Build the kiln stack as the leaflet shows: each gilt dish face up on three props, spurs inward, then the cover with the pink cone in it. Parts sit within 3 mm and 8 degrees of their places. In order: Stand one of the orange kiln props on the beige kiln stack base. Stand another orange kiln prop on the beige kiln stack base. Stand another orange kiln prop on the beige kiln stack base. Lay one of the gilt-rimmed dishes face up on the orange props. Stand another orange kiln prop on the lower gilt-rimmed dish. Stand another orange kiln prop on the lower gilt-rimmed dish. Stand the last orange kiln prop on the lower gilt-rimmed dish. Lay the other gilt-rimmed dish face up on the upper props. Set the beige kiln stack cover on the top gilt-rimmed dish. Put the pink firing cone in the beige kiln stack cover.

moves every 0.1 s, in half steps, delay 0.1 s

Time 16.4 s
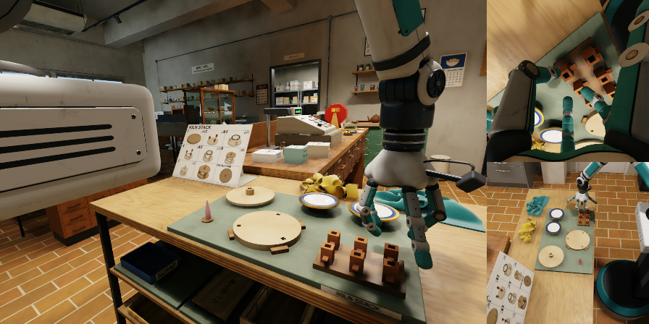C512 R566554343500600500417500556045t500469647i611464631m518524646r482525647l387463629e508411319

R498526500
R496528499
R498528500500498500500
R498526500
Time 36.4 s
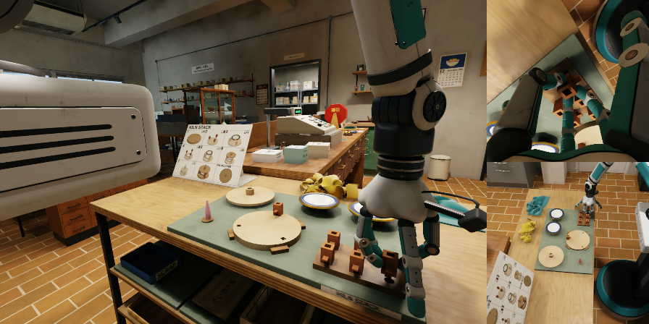C512 R558561332500600500418500557020t500482646i599468640m510515646r490515646l399467639e508410315

R493444507500516500500i493502504
R485454514500526500500
R476468518500534500500
R474482522500538502500i498501501m495488493
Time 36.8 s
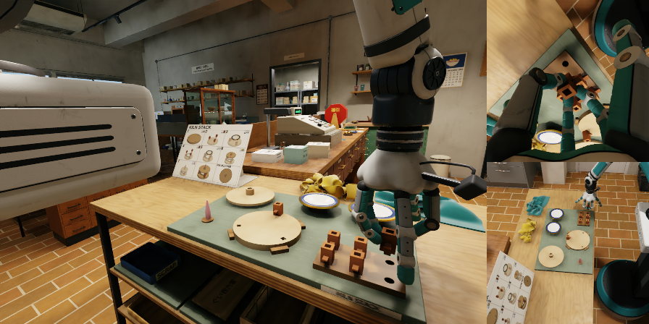C512 R557550334500600500424500566020t500482646i591470644m510515646r490515646l401468641e503404314

R474490522500538500500
R474498522500538500500
R472498521500538500500
R472498521500538500500
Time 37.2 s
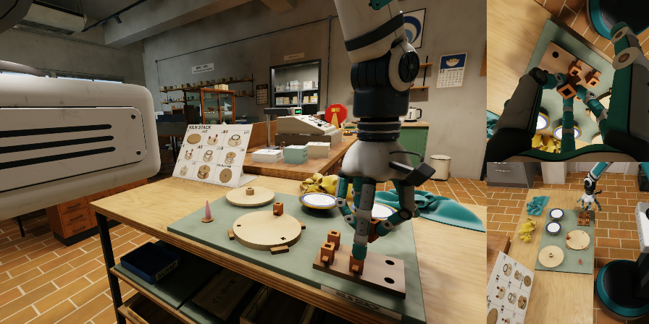C512 R552548338500600500443500582020t500482646i590471645m510514646r490515646l402468641e499401316

R474498520502538500500
R474498520502538500500
R476496520500538500500t500515492m495488494r505489494
R476496520500538500500
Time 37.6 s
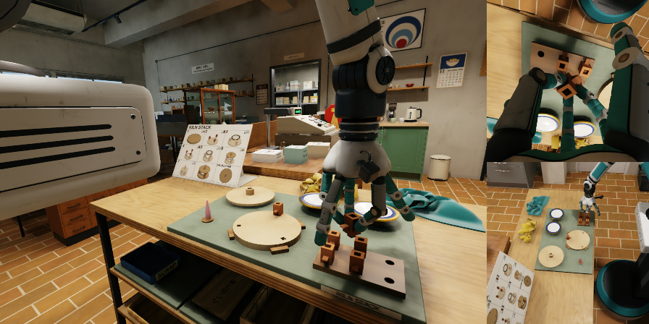C512 R546548343500600500472500596020t500482646i590471645m510514646r490515646l402468641e496400318

R474498520500538502500
R474498520502538502500
R474498522502538500500
R472498519500538500500
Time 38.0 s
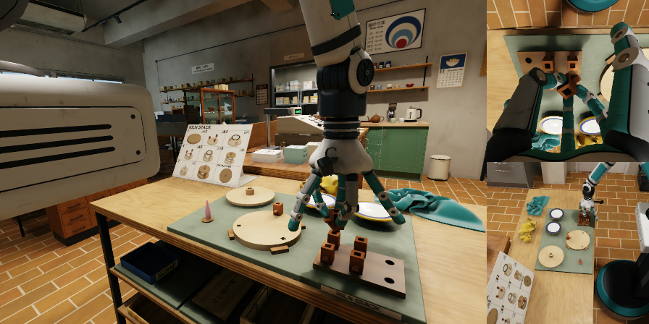C512 R540548348500600500501500600020t500482646i590471645m510514646r490515646l402468641e494399321

R472498519500538500500
R472500519500538500500r504489494
R474500520500538500500
R474500522500538500500
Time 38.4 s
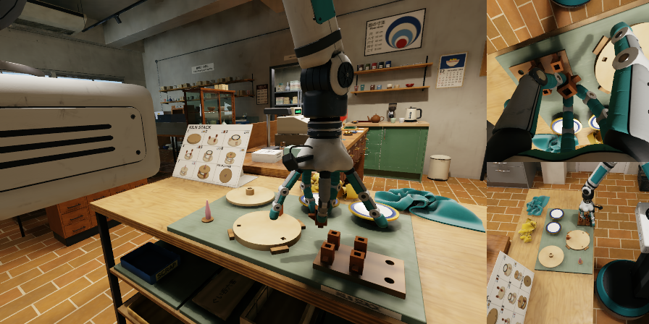C512 R535548353500600500529500596020t500482646i590471645m510514646r490515646l402468641e491398324

R473498524502538500500
R474496522502538500500
R476496520500538500500
R476498520500538500500
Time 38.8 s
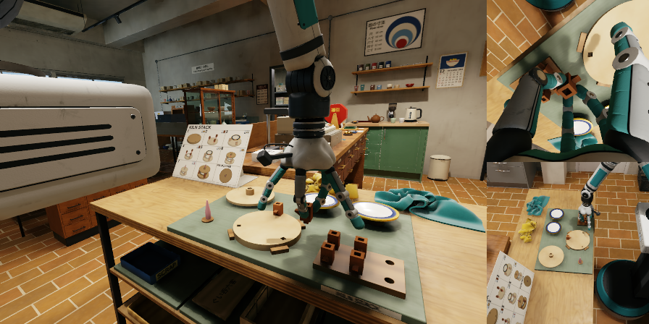C512 R529548358500600500555500583020t500482646i590471645m510514646r490515646l402468641e488397326

R476500522500538500500
R474502520502538500500
R474506520502538500500
R474518518500538500500
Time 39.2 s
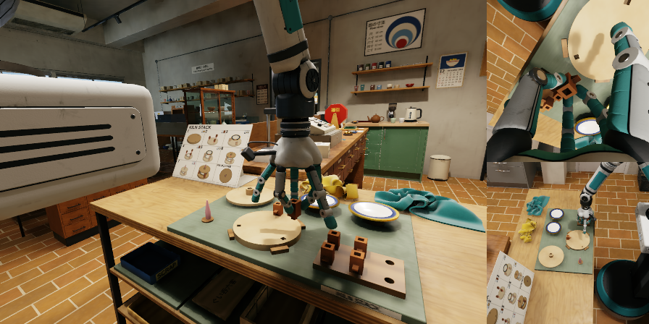C512 R524548363500600500576500564020t500482646i590471645m510514646r490515646l402468641e486397329

R477532516500534502500m496488493r503489494
R486538510502522502500
R495538503502510500500
R498530498
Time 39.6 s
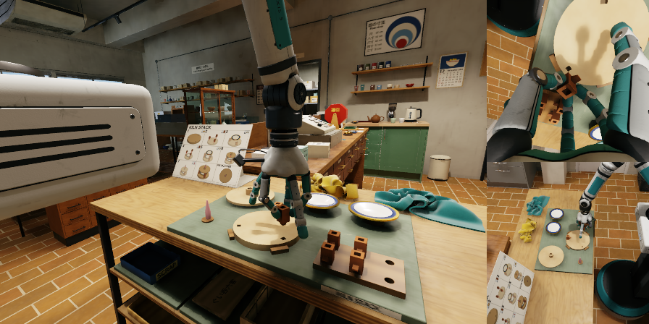C512 R519554366500600500590500545020t500481646i590471645m510514646r489514646l402468641e487401334

R500520500
R498512500500500500500
R496510497
hold
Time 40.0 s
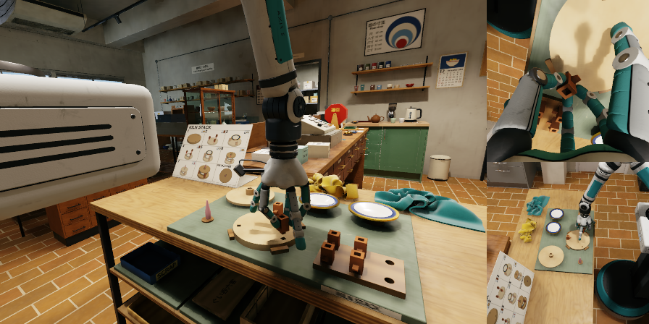C512 R519559367500600500590500543020t500481646i590471645m510514646r489514645l402468641e489404337

hold
hold
R500498498t500516491m497488494r503489495
hold
R503498496
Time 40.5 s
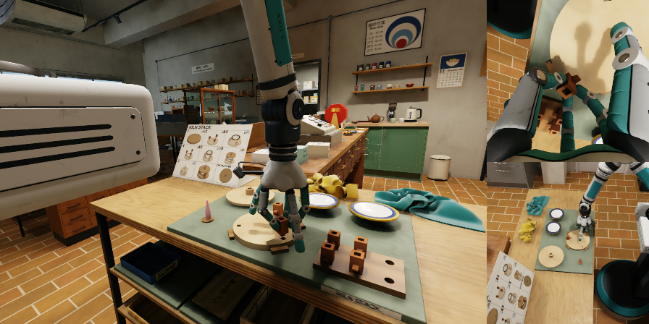C512 R519561367500600500590500543020t500481646i590471645m510514646r489514645l402468641e489405337

hold
hold
hold
R500502500
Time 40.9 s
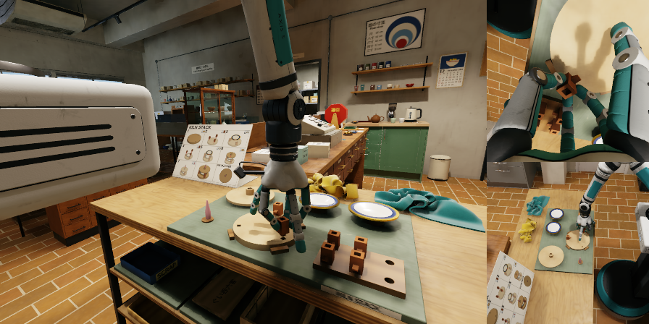C512 R519561366500600500590500543020t500481646i590471645m510514646r489514646l402468641e490405337

R502506500
R502506500
R502506498
hold
